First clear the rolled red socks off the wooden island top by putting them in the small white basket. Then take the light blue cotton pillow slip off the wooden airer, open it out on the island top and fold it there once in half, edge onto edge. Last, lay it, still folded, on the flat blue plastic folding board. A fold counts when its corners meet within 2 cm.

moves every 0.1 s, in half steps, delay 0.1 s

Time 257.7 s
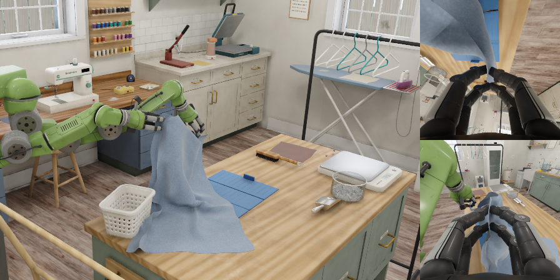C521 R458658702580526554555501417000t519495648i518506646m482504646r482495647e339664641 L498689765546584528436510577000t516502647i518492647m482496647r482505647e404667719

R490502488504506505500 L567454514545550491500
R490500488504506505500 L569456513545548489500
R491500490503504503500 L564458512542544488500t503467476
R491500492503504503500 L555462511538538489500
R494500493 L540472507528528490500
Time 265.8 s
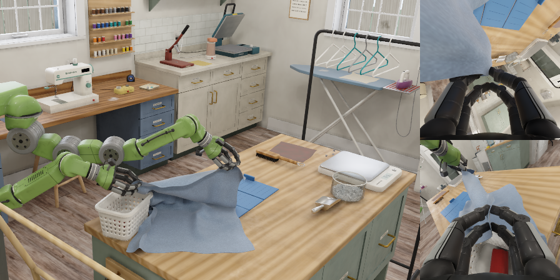C521 R441704651591538517501537407000t519496647i518506646m482504646r482495647e315710624 L533696691575565514524454585000t516502646i518492647m482496647r482505647e414683684

R496520466505510503500 L505522438508512498500
R498522465505510503500 L505524438508514498500
R498522465505510503500 L505522438506514498500
R498520463504512501500 L505524438506514498500
R496522466504512501500 L505522438507514496500
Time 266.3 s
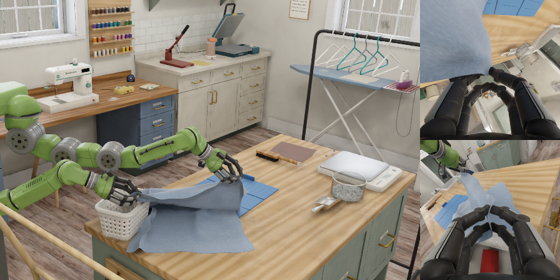C521 R442710642591540510492541409000t519496647i518506646m482504646r482495647e313712621 L535703675577563509533449579000t516502646i518492647m482496647r482505647e413685677

R495524468505510503500 L503524439507512496500
R492524471505510503500 L499528440506512498500
R488526474504510501500 L498528442506512498500
R484528482504508501500 L494532443505514496500
R483528486504508501500 L492534444505512496500
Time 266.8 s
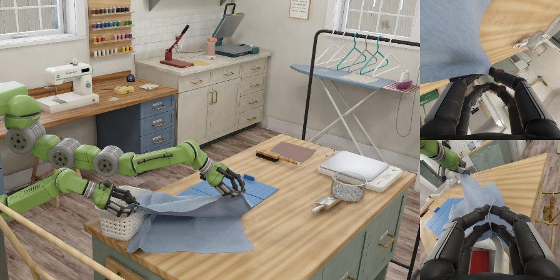C521 R440717635591541504484545412000t519496647i518506646m482504646r482495647e310716620 L536710659579561504539444573000t516502646i518492647m482496647r482505647e412688671

R481528487506508500500 L492536444505512496500
R481530487506508500500 L492534444505512496500
R481538485504508501500 L491536442505514496500
R483542486504508501500 L492536444505512496500
R484546488503506503500 L493534448505512496500
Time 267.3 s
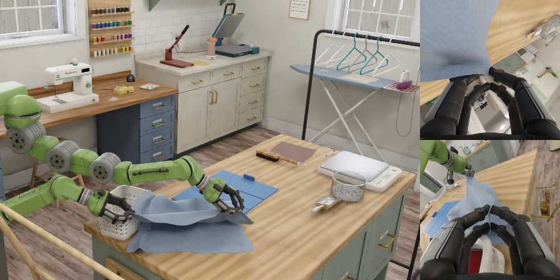C521 R436725631591541500478549416000t520496647i518506646m482504646r482494647e306720619 L535720644581559499545439566000t516502646i518492647m482496647r482505647e410692665

R486522489504506499500t499533477i500458468m500460468r500542467 L493528456503510497500
R485518492t499531479i500460471m500462471r500540470 L493518469501508498500
R488514495502504499500t499534476i500456466m500459466r500544465 L492508479501506498500
R491512498t498535475i500455464m500457464r500545463 L493502492
R494510502498500501500
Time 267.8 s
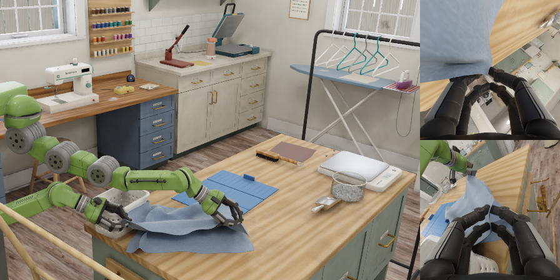C521 R435728629591540498475552418000t520496647i518506646m482504646r482494647e304722618 L534725636582558495548437562000t516502646i518492647m482496647r482505647e409694663

R496510501
hold
hold
hold
hold
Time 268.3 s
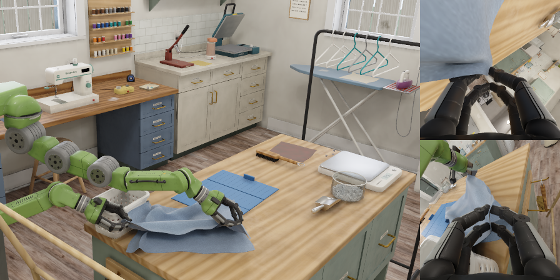C521 R435728629591541498475552418000t520496647i518506646m482503646r482494647e304722618 L534725636582558495548438562000t516502646i518492647m482496647r482505647e409694663

hold
hold
hold
hold
hold
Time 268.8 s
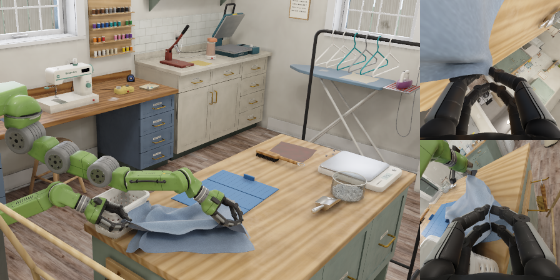C521 R435728629591541498475552418000t520496647i518506646m482503646r482494647e304722618 L534725636582558495548438562000t516502646i518492647m482496647r482505647e409694663

hold
hold
hold
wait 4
L498498501
hold
